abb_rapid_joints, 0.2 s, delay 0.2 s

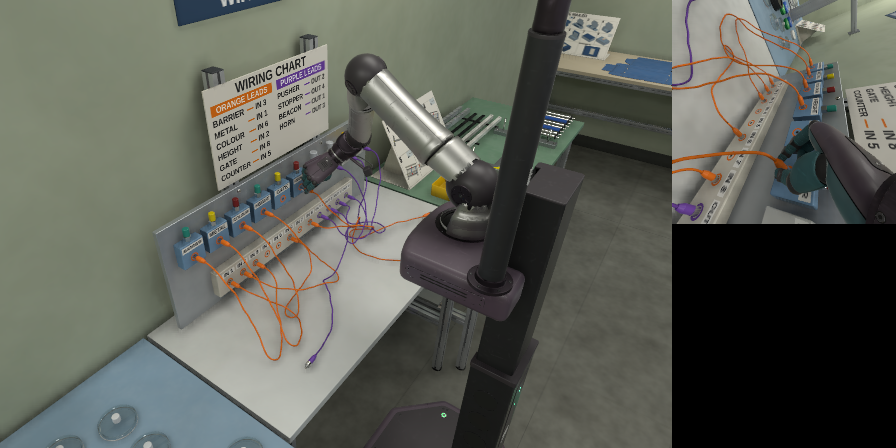R joints 3 59 -31 91 -86 -66 -3, 618 -104 238, 56 -6 -83, 10 99 0, 1, tips 12 36 124, 16 58 126, 7 45 63, -10 43 56, -22 41 51. Torso joints 932. Base. Camera -252 930 1055, 49 -66 -58, -81 -59 0
MoveAbsJ [3.3,58.9,-30.9,90.6,-85.5,-66.4,-2.7], vmax, fine, tool0;
g_MoveTo 0.7;
Set_thumb [12.2,36.0,124.4];
Set_index [16.3,58.3,126.1];
Set_middle [6.8,45.0,62.6];
Set_ring [-10.4,42.6,56.1];
Set_little [-21.8,41.4,51.2];
Set_torso [932.1];
Set_base [0.0,0.0,0.0];

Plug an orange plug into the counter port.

MoveAbsJ [3.6,60.0,-30.9,87.6,-86.0,-66.4,-0.5], vmax, fine, tool0;
g_MoveTo 0.2;
Set_thumb [19.7,68.2,110.1];
Set_index [22.0,26.0,109.9];
Set_middle [6.8,45.0,62.4];
Set_ring [-10.6,43.0,55.8];
Set_little [-21.0,40.5,52.1];
